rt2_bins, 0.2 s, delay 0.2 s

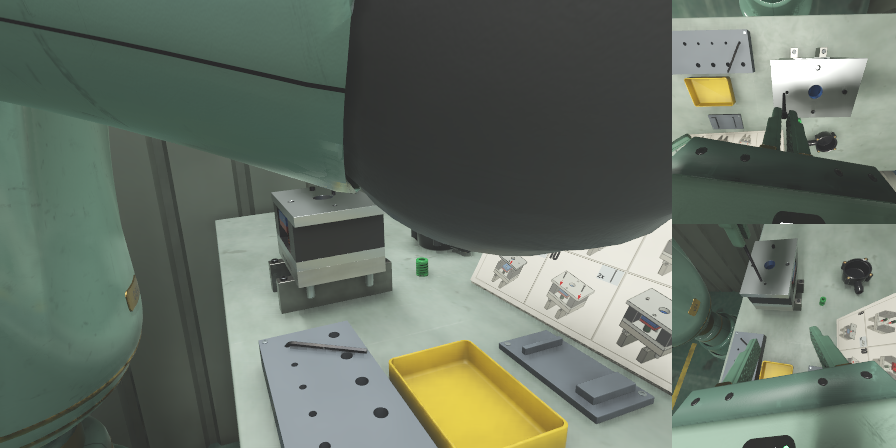R 511 -116 248, -23 67 -70, 95 32 0, 70. L 415 47 275, 0 0 -100, 24 97 0, 9. Base. Camera 265 -479 287, 26 92 -27, 95 -29 -7

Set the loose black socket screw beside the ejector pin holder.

0 128 128 128 128 128 128 94 121 114 127 127 128 138 255 128 128 128
